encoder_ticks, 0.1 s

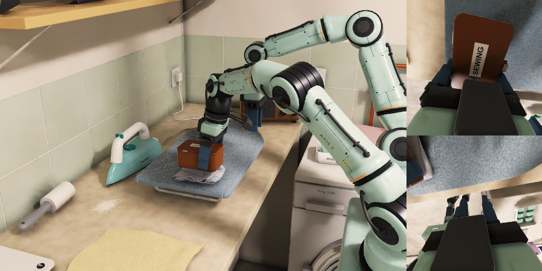R joints -6 12 -8 96 -20 69 4, 389 -265 182, 0 0 -100, 0 -100 0, 36. L joints -37 50 -3 67 -25 65 42, 478 -96 126, 17 0 -99, -2 -100 -1, 84. Torso joints 337. Camera 64 986 654, 34 -86 -37, -93 -37 -1
1977,2185,1956,3136,1825,2832,2096,36,1632,2614,2014,2815,1769,2783,2526,84,337

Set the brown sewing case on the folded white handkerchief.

1978,2186,1956,3135,1825,2832,2095,36,1634,2623,2012,2823,1766,2762,2530,60,338
